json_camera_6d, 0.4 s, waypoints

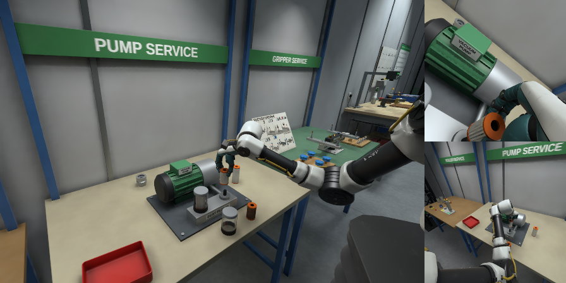R 53 125 860, -4 93 36, -60 -31 73, 29, tips 15 24 124, 25 68 125, 6 68 125, -10 43 56, -22 42 51. Base. Camera 593, 4 -94 -35
{"arm": {"position": [0.053, 0.125, 0.860], "rotation": [-0.796, 0.190, -0.575, -0.604, -0.307, 0.735], "gripper": 0.029, "thumb": [0.015, 0.024, 0.124], "index": [0.025, 0.068, 0.125], "middle": [0.006, 0.068, 0.125], "ring": [-0.010, 0.043, 0.056], "little": [-0.022, 0.042, 0.051]}, "base": [0.000, 0.000, 0.000]}

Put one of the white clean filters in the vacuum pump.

{"arm": {"position": [0.058, 0.146, 0.866], "rotation": [-0.796, 0.189, -0.576, -0.605, -0.303, 0.737], "gripper": 0.015, "thumb": [0.018, 0.050, 0.116], "index": [0.022, 0.055, 0.121], "middle": [0.006, 0.057, 0.120], "ring": [-0.010, 0.043, 0.055], "little": [-0.021, 0.041, 0.051]}, "base": [0.000, 0.000, 0.000]}
